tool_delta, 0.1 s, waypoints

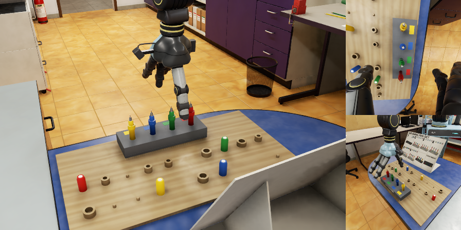R -20 411 843, -6 100 6, -38 -8 92, 152, tips 0 -91 177, 30 123 159, 0 89 179, -30 125 157. Camera 566, -2 49 87, 100 3 0

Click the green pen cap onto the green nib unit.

R496496499500500500500t500502500i500502498m500497500r500501499
